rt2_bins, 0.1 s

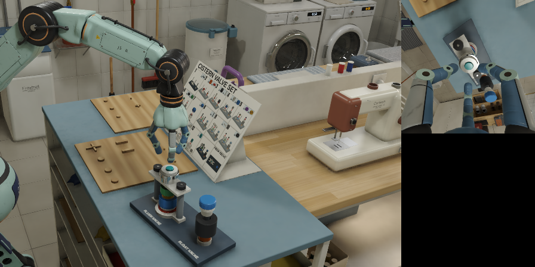R 487 -334 219, 0 0 -100, 73 -68 0, 44, tips 0 -30 147, 26 15 147, -26 15 147. Base. Camera 96 -1394 902, 36 80 -48, 92 -38 6

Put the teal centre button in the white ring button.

0 124 137 134 128 128 128 159 128 125 128 131 130 128 125 130 128 128 128 128
